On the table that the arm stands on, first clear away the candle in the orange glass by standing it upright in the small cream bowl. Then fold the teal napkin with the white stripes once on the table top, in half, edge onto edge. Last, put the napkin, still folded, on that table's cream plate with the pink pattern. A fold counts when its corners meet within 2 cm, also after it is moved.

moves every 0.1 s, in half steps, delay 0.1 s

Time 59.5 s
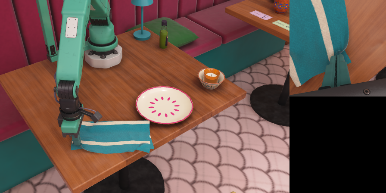C540 R444704436500600500491500400001

R492504481500548500500
R494508483500546500500
R494510487500540500500
R497508492500528500500
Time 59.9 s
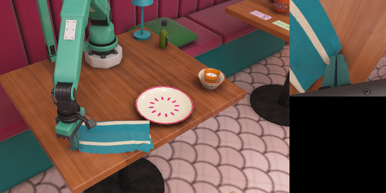C540 R443704433500600500465500406001

R499506496500518500500
hold
hold
hold
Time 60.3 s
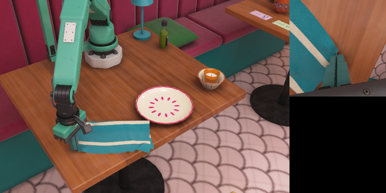C540 R443705432500600500453500412001

hold
R500500500500500500511
R500498500500500500514
hold
R500494500
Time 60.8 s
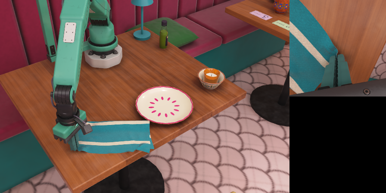C540 R443705432500600500453500412013

R500478500
R502458500
R520434503500504500500
R543420510500512500500
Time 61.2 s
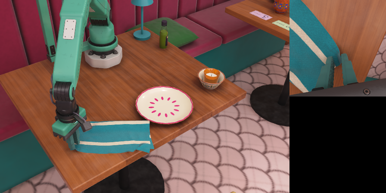C540 R443701432500600500453500412015

R579434517500526500503
R610458525500540500506
R629484529500554500500
R637496532500562500504
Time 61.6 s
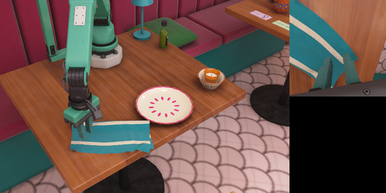C540 R456691434500600500440500420021

R639502533500570500500
R639502533500574500505
R639504533500574500500
R635502530502570500503
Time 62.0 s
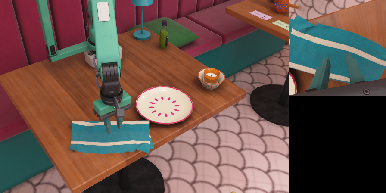C540 R479691440500600500414500449030

R623504529502564500500
R606502524500556500500
R582502519500540500500
R559502512500524500500
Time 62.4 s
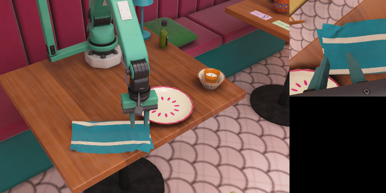C540 R499692444500600500402500482033

R535502507
hold
hold
hold
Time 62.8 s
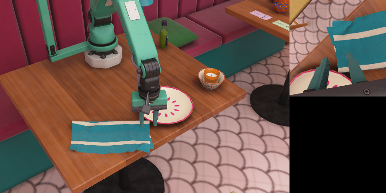C540 R505692445500600500401500490033

hold
R497514504
R495530509
R492548513
R492558513
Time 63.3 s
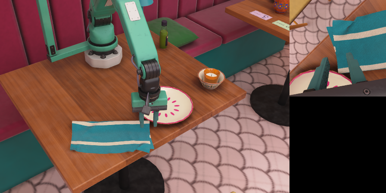C540 R505694446500600500401500489033

R495560507
R495554505
R498542502
R498530502
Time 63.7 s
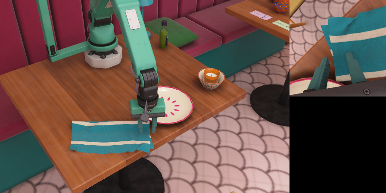C540 R504703447500600500401500489033

R498518500
R496508499500500500493
hold
R494504501500500500489
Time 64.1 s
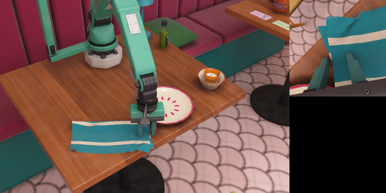C540 R503706448500600500401500490030

R494504501
R492504501500500500491
R492504501
R492504501500500500495
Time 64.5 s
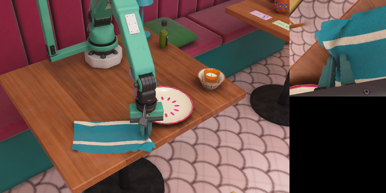C540 R502706447500600500401500490010

R494504501500500500495
R494504499
hold
R496502499
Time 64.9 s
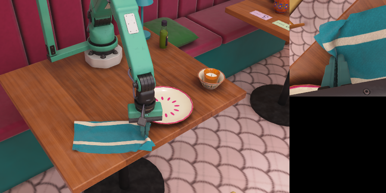C540 R502706447500600500401500489003

hold
hold
R500484502
R501464506
R504432513500496500500
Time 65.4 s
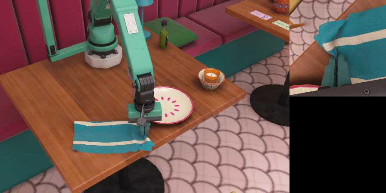C540 R501706448500600500401500490003

R505410521500490500500
R507400535500484500500
R510400550500478500500
R513408566502474500500
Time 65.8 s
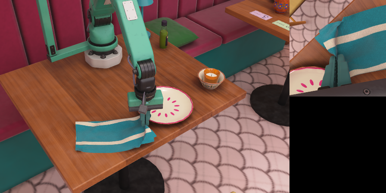C540 R502693450500600500401500485003

R515416581502472500500
R516428591502470500500
R522440596500470500500
R533462597500470500500
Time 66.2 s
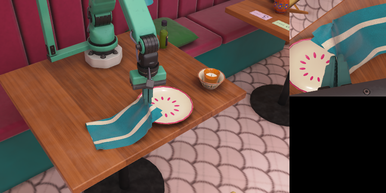C540 R504679463500600500405500470003

R548484597500470500500
R559516589502472500500
R566540577502476500500
R572558566500480500500
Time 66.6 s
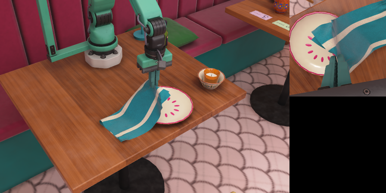C540 R511675478500600500411500455003

R575568560500484500500
R573574556
R572576554
R566574547
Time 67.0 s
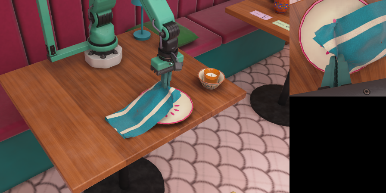C540 R523685489500600500416500446003

R559568542
R544556532
R531544522
R519526513
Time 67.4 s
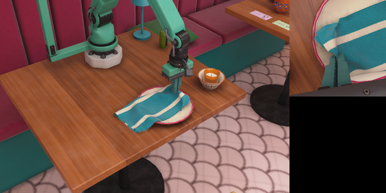C540 R533697496500600500416500445003

hold
R504504501
hold
hold
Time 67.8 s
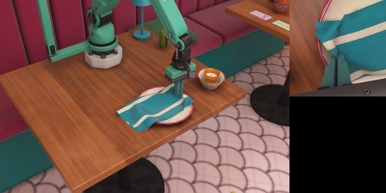C540 R536700498500600500416500446003

hold
R500498500500500500515
R500498500500500500519
R500496500
R500494500
R500482500
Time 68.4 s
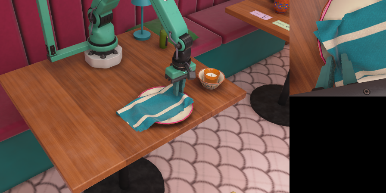C540 R536700498500600500416500446022

R500464500
R498438500
R494416497500500500513
R485398492
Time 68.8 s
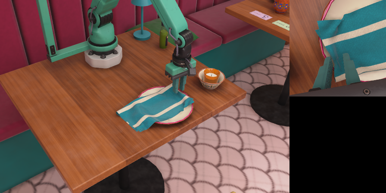C540 R536695498500600500416500446022

R475388489500500500533
R464388485
R456392480500500500528
R454406480
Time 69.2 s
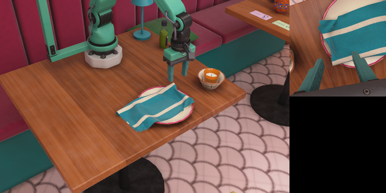C540 R532678496500600500416500445055

R460422483502500500515
R468442486
R477458489
R487476494
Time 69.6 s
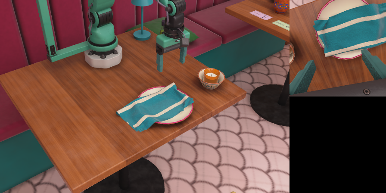C540 R526664493500600500416500445090

R494488497500500500500
R498496500
hold
hold
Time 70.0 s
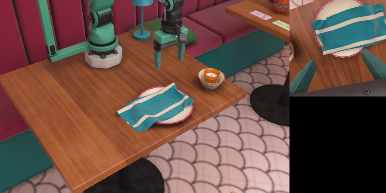C540 R524660492500600500416500446090

hold
hold
hold
hold
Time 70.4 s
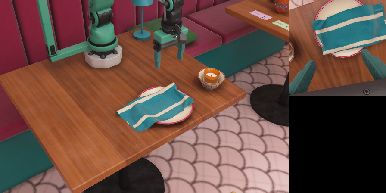C540 R524660492500600500416500446090

hold
hold
hold
hold
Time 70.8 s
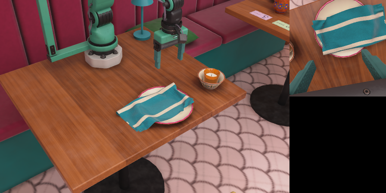C540 R524660492500600500416500446090

done
